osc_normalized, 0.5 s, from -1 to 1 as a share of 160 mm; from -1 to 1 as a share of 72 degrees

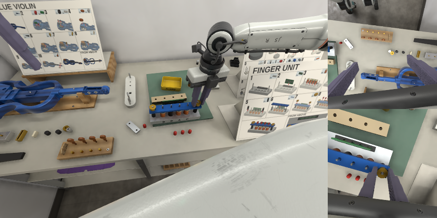R 404 -289 102, 0 0 -100, -10 -99 0, 27. L 483 219 346, 0 0 -100, 0 100 0, 128. Base. Head -22 53. Camera 139 -28 510, 56 -22 -80, -37 -93 0

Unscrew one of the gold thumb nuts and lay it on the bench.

[0.000, 0.002, 0.000, 0.000, 0.000, 0.785, 0.70, 0.000, 0.000, 0.000, 0.000, 0.000, 0.000, -1.00, 0.000, 0.000, 0.000, 0.000, 0.000]
